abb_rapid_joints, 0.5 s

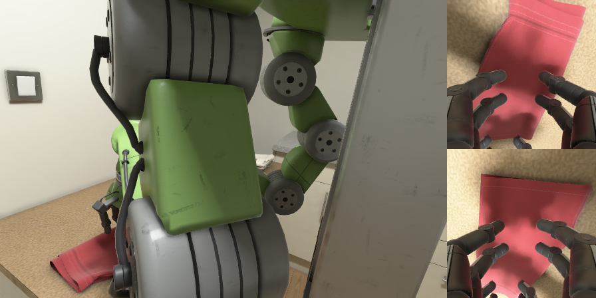R joints -24 -41 54 108 118 144 -39, 350 -101 77, 19 -1 -98, -98 -7 -19, 41, tips 18 -29 145, 18 28 145, -18 27 145, -18 -27 145. L joints -35 -28 51 100 114 147 -23, 372 26 76, 19 -1 -98, 98 8 19, 41, tips 18 30 145, 18 -28 145, -18 -28 145, -18 28 145. Torso joints 696. Base. Camera -61 376 466, 43 -86 -28, -88 -47 10
T_ROB_R: MoveAbsJ [-24.0,-41.1,53.8,108.0,118.1,143.6,-38.9], vmax, fine, tool0;
T_ROB_R: g_MoveTo 40.8;
T_ROB_R: Set_thumb [18.2,-29.2,145.2];
T_ROB_R: Set_index [18.4,27.5,145.1];
T_ROB_R: Set_middle [-18.4,27.1,144.9];
T_ROB_R: Set_ring [-18.4,-26.7,145.2];
T_ROB_L: MoveAbsJ [-34.8,-28.3,50.6,99.5,114.5,146.8,-22.9], vmax, fine, tool0;
T_ROB_L: g_MoveTo 41.4;
T_ROB_L: Set_thumb [18.2,29.6,145.2];
T_ROB_L: Set_index [18.4,-27.8,145.2];
T_ROB_L: Set_middle [-18.4,-28.1,145.1];
T_ROB_L: Set_ring [-18.4,27.9,145.1];
Set_torso [695.9];
Set_base [0.0,0.0,0.0];

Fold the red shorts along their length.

T_ROB_R: MoveAbsJ [-12.0,-41.3,67.6,92.3,118.0,147.9,-69.9], vmax, fine, tool0;
T_ROB_R: g_MoveTo 43.3;
T_ROB_R: Set_thumb [18.2,-30.0,147.0];
T_ROB_R: Set_index [18.4,28.8,146.9];
T_ROB_R: Set_middle [-18.4,29.4,146.2];
T_ROB_R: Set_ring [-18.4,-28.4,147.0];
T_ROB_L: MoveAbsJ [-42.9,-21.7,54.3,89.3,105.0,160.3,-8.7], vmax, fine, tool0;
T_ROB_L: g_MoveTo 41.8;
T_ROB_L: Set_thumb [18.1,28.5,146.6];
T_ROB_L: Set_index [18.4,-28.2,146.5];
T_ROB_L: Set_middle [-18.4,-28.5,146.4];
T_ROB_L: Set_ring [-18.4,29.0,146.5];
